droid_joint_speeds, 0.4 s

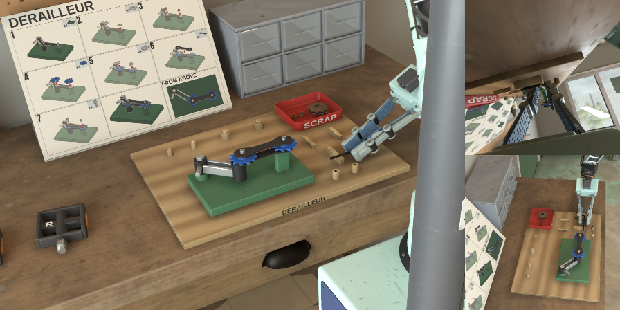R joints 23 59 -26 92 56 98 13, 428 -108 917, 0 88 -47, -100 0 0, 20. Torso joints 375. Base. Camera -425 452 1555, 79 -29 -53, -40 -91 -9

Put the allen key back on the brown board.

[-0.01, -0.05, -0.01, 0.01, -0.01, 0.02, 0.03, 0.86, 0.000, 0.000, 0.000, 0.000]
